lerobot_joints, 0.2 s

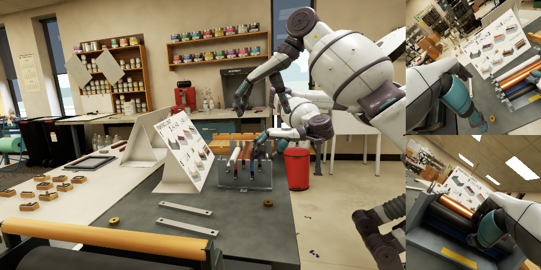R joints 134 1 -99 116 26 -109 109, 658 244 78, 59 0 -81, 81 -1 59, 25, tips 21 34 153, 30 79 155, 6 80 155. L joints 111 70 -30 111 79 -104 30, 642 449 298, 0 0 -100, -100 0 0, 119, tips 21 14 152, 30 -130 154, 6 -130 154. Torso joints 280. Base. Camera 615 1222 401, 28 -93 -22, -96 -27 -8
{"right_j1.pos": 133.9, "right_j2.pos": 1.1, "right_j3.pos": -99.5, "right_j4.pos": 115.9, "right_j5.pos": 25.6, "right_j6.pos": -109.0, "right_j7.pos": 109.3, "right_grip.pos": 21, "right_thumb_x.pos": 20.6, "right_thumb_y.pos": 34.1, "right_thumb_z.pos": 152.9, "right_index_x.pos": 29.8, "right_index_y.pos": 79.4, "right_index_z.pos": 154.6, "right_middle_x.pos": 6.0, "right_middle_y.pos": 80.2, "right_middle_z.pos": 154.6, "left_j1.pos": 111.5, "left_j2.pos": 70.5, "left_j3.pos": -30.0, "left_j4.pos": 110.7, "left_j5.pos": 78.9, "left_j6.pos": -104.5, "left_j7.pos": 30.4, "left_grip.pos": 100, "left_thumb_x.pos": 21.4, "left_thumb_y.pos": 13.5, "left_thumb_z.pos": 151.9, "left_index_x.pos": 29.9, "left_index_y.pos": -129.6, "left_index_z.pos": 153.6, "left_middle_x.pos": 5.8, "left_middle_y.pos": -130.1, "left_middle_z.pos": 154.5, "t1.pos": 280.0, "forward.pos": 0.0, "left.pos": 0.0, "turn_left.pos": 0.0}

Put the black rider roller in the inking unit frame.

{"right_j1.pos": 133.8, "right_j2.pos": 1.0, "right_j3.pos": -100.1, "right_j4.pos": 115.9, "right_j5.pos": 25.5, "right_j6.pos": -108.9, "right_j7.pos": 109.9, "right_grip.pos": 9, "right_thumb_x.pos": 20.6, "right_thumb_y.pos": 42.1, "right_thumb_z.pos": 150.9, "right_index_x.pos": 29.8, "right_index_y.pos": 74.4, "right_index_z.pos": 153.6, "right_middle_x.pos": 6.0, "right_middle_y.pos": 77.2, "right_middle_z.pos": 153.6, "left_j1.pos": 111.4, "left_j2.pos": 70.5, "left_j3.pos": -30.0, "left_j4.pos": 110.7, "left_j5.pos": 79.0, "left_j6.pos": -104.4, "left_j7.pos": 30.4, "left_grip.pos": 100, "left_thumb_x.pos": 21.4, "left_thumb_y.pos": 13.5, "left_thumb_z.pos": 151.9, "left_index_x.pos": 29.9, "left_index_y.pos": -129.6, "left_index_z.pos": 153.6, "left_middle_x.pos": 5.8, "left_middle_y.pos": -130.1, "left_middle_z.pos": 154.5, "t1.pos": 280.3, "forward.pos": 0.0, "left.pos": 0.0, "turn_left.pos": 0.0}
